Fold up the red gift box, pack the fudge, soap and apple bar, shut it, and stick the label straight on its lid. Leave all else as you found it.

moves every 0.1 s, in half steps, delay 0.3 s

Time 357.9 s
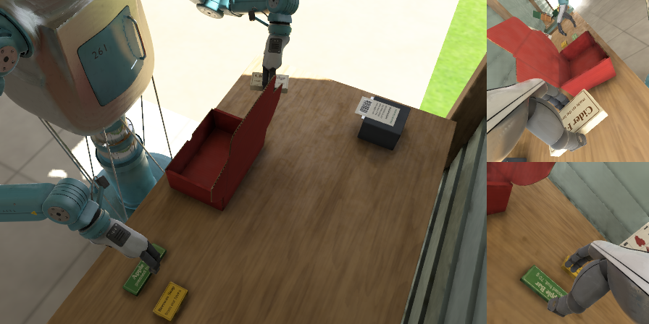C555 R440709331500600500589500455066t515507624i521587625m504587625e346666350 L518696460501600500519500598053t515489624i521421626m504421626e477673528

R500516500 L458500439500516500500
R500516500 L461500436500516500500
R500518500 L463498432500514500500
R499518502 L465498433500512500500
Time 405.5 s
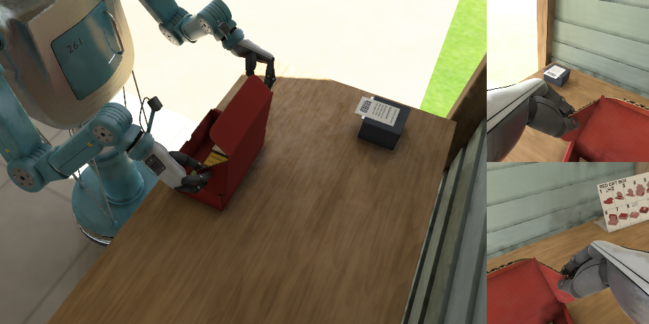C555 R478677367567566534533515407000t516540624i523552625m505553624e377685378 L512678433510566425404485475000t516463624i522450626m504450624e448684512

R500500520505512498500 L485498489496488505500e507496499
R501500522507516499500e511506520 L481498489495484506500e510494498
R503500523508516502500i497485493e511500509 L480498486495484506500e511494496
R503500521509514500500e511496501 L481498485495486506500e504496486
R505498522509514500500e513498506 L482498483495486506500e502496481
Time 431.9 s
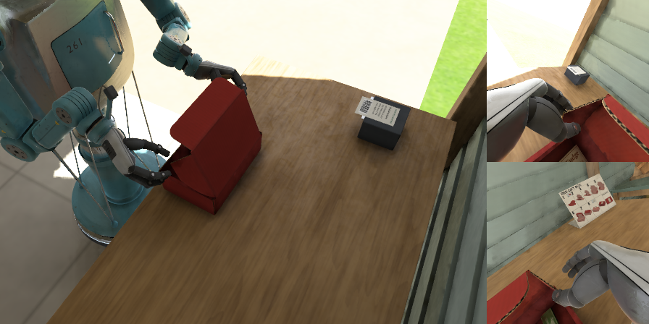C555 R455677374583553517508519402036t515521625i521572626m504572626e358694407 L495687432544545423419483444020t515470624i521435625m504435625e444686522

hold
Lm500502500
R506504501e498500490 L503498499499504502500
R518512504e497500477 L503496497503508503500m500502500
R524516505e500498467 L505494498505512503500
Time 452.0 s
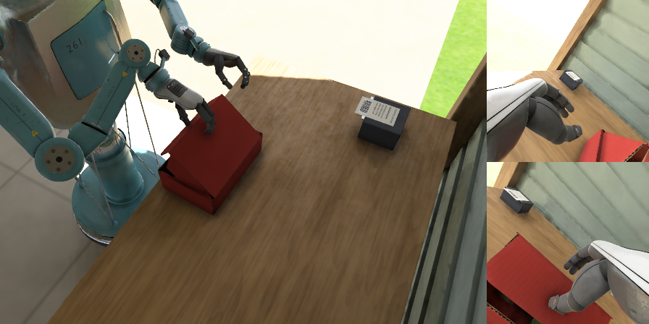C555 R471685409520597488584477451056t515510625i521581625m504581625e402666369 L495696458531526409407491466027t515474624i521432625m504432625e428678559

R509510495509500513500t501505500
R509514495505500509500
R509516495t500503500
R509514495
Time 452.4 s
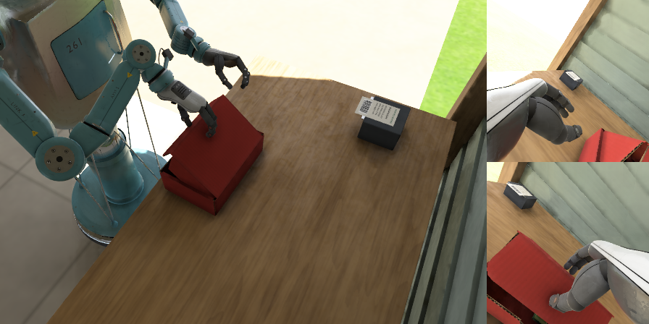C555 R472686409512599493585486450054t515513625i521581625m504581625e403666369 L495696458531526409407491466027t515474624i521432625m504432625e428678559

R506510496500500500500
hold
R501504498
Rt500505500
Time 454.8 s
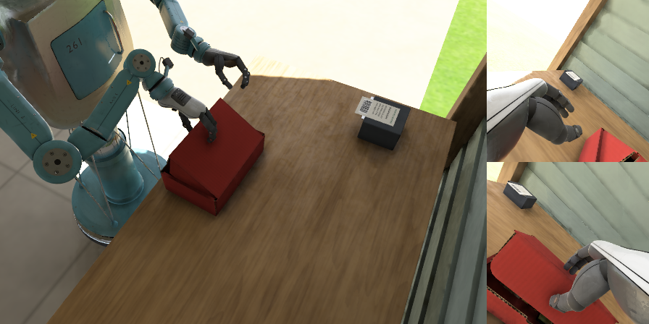C555 R472692409519598489584478451053t515512624i521580625m504581625e399669369 L495696458531526409407491466027t515474624i521432625m504432625e428678559

R494518504493500490500
R496520505493500490500
R497520503492500488500
R497520503494500489500
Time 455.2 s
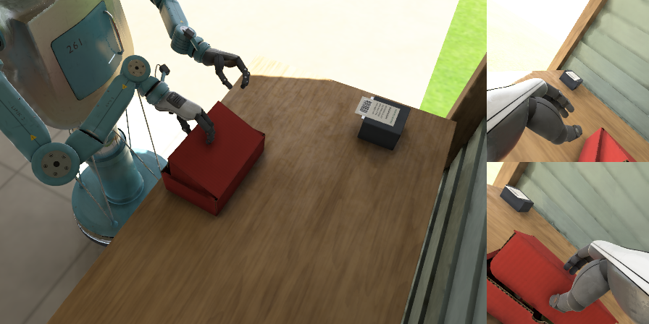C555 R471695409528595484582468452053t515512624i521579625m504581625e397670369 L495696458531525408407491466027t515474624i521432625m504432625e428679559

R497514501496500494500
hold
hold
hold
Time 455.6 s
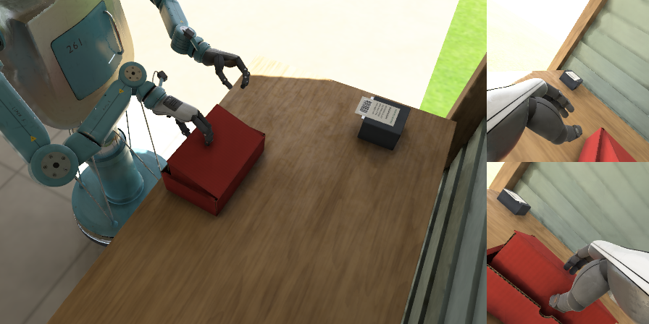C555 R470698410535591479579459454053t515512625i521579625m504581625e395673369 L495696458531526409407491466027t515474624i521432625m504432625e428679559

R500502500507500510500
R500500500511500518500
R500500500512500521500
R500502500514500522500e512488497
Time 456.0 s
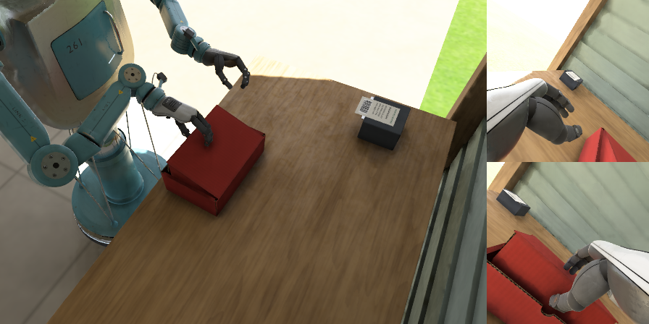C555 R470699410535591479579459454053t515512625i521579625m504581625e394673370 L495696458531526409407491466027t515474624i521432625m504432625e428679559

R500502500513500524500
R500502500513500524500t500505499i500495499m500495499
R500506500513500524500t500505499m500494499
R500508500514500522500t500505499i500494499
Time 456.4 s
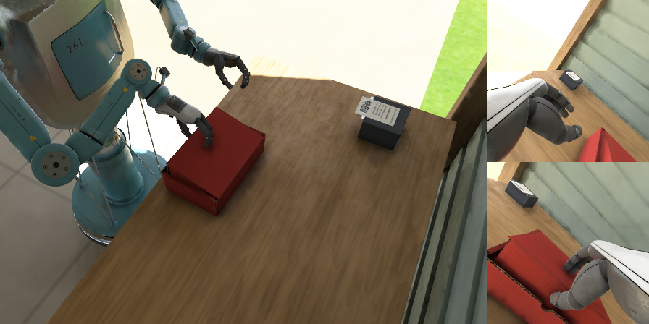C555 R469699410520597488584476451049t516516624i521579625m504582626e396671369 L495696458531526409407491466027t515474624i521432625m504432625e428679559

R500512500512500521500t500506500i500495500m500495500
R500516500511500518500t500506500i500495500m500495500
R500516500509500515500i500497500m500497500
R500516500507500510500t499491501i500505501m500503501
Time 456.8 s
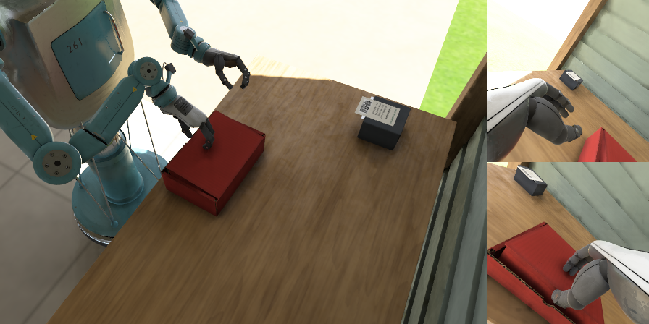C555 R469700411504600498586496449040t516521624i521575624m504578625e399670370 L495696458531526409407491466027t515474624i521432625m504432625e428679559

Rt499490501i500507501
R500504500i501508501m500505501
Ri501507500
Rm500503500
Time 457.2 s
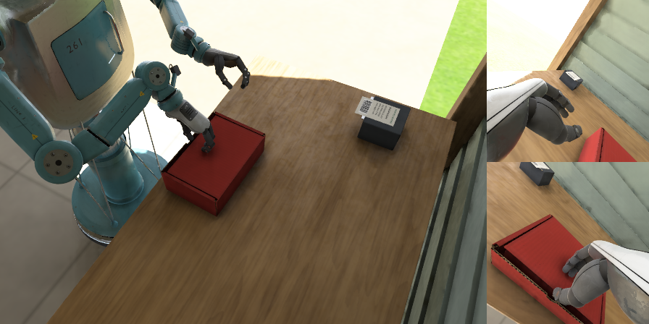C555 R468703411494600503586507450038t516522624i521574625m504576625e399670371 L495696458531526409407491466027t515474624i521432625m504432625e428679559

Ri500504500
R501494498
R501484498
R501478498i500499500m500499500
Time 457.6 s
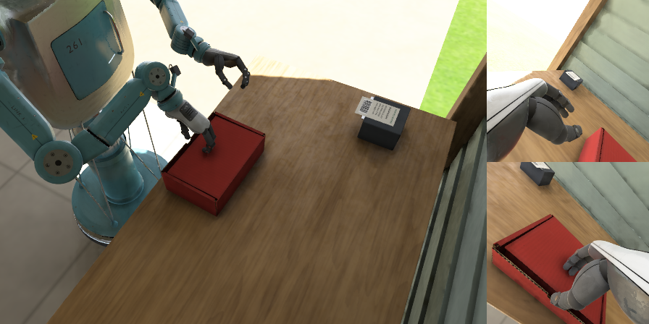C555 R468703411494600504586507450048t515516625i522580625m504578625e399670371 L495696458531526409407491466027t515474624i521432625m504432625e428679559

R500478500i500497500
R502486501m500498500
Ri500498500
hold
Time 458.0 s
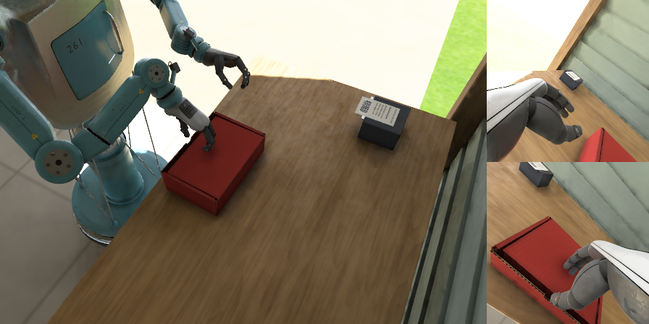C555 R468700411494600503586507449050t515516625i521581625m504579625e400670371 L495696458531526409407491466027t515474624i521432625m504432625e428679559

Ri500499500
R499498497500498500500 L504500502503500499500
R498494490500492500500 L516500512512498492500e500500500
R495492482499484497500 L531500523521498483500e497500501
R492490479500480496500 L537502526525498479500
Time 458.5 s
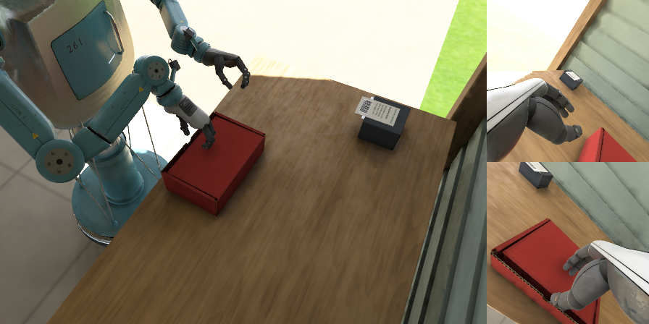C555 R468699411494600503586507450048t515516625i521578625m504578625e401669371 L495696458531526409407491466027t515474624i521432625m504432625e428679559

R493490477500480496500 L537502526528498478500
R495490478500480496500 L538504528529496476500
R495490478499478497500 L537504530529496476500
R493488477501478498500e476480465 L537504530529498476500
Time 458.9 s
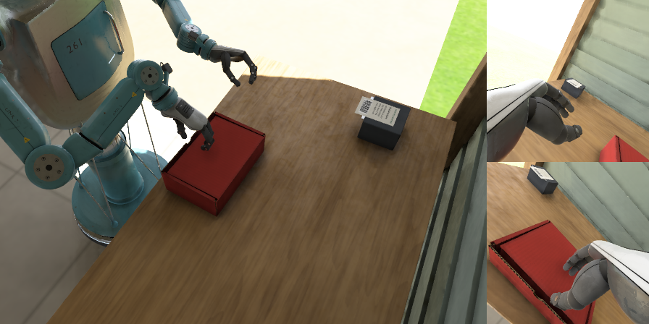C555 R467697407496600502592505460047t515516625i521578625m504578625e398668366 L501696463536536414407508464027t515474624i521432625m504432625e428678559

R493488477502480496500e475480464 L537504530529498476500
R493490477500480496500 L537502530531496477500
R493490477500480496500 L539502529531496477500e520488505
R493488477500478496500 L540502527529496476500e519490502
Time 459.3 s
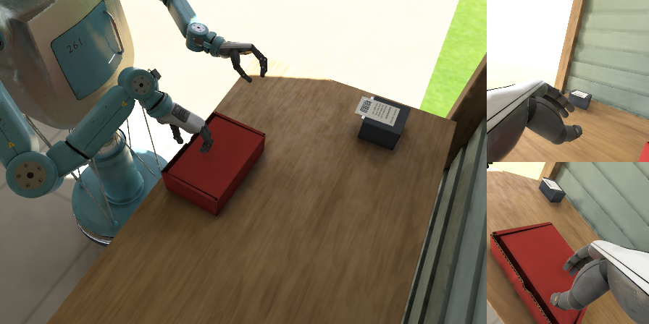C555 R466694402498600502597502475047t515516625i521578625m504578625e392665359 L510697470545546424411533467027t515474624i521432625m504432625e431676561

R495490478500478496500 L538506526529496476500
R495490478500480496500 L536506527531496477500
R492490479499480497500 L537506530531498477500
R492490479499480497500 L537506530529498476500
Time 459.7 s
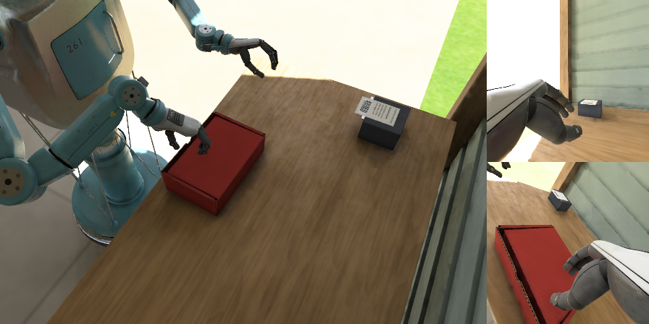C555 R464692397501600501600499492047t515516625i521578625m504578625e386661352 L519698477557553437420555475027t515474624i521432625m504432625e435674562

R492490479502480496500 L536508527528496478500
R493490477502478496500 L536508527528496478500
R494490475499478497500 L537506530528498478500e519492498
R493490477499480497500 L537504530528498478500
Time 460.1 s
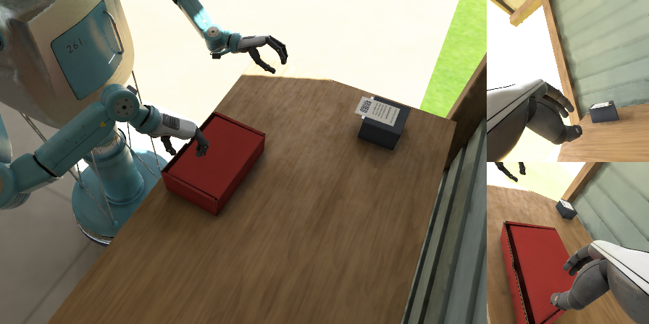C555 R463690392504600501600496507047t515516625i521578625m504578625e381658347 L527699484567554450432573488027t515474624i521432625m504432625e437673561

R493490477500480496500 L538506528528496478500
R493490477500480496500 L536508527528496478500
R495490478500482496500 L535508525524498480500
R497494488501488498500 L523504517514498489500
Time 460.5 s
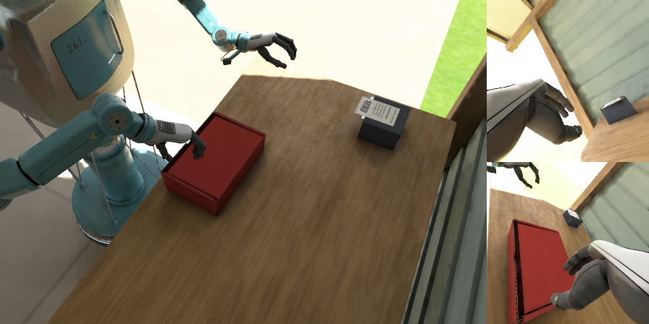C555 R462688387506600502597494523047t515516625i521578625m504578625e375653343 L536700491577551463446584504027t515474624i521432625m504432625e440672561

hold
L500500500
L500500500500500500500
hold
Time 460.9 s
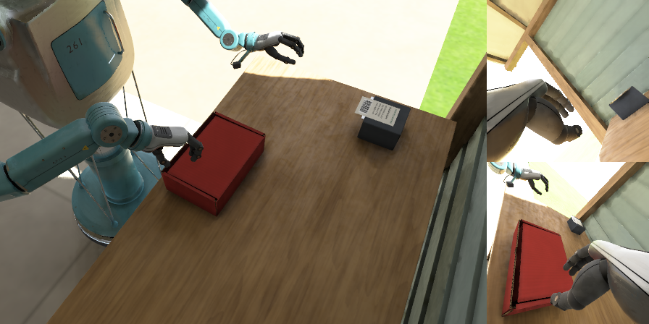C555 R461686384508600503594491534047t515516625i521578625m504578625e371650340 L542701495584547471456588515027t515474624i521432625m504432625e444672559

B501500499
B509502490
B524506475
B538510461
B545511454
B543510456
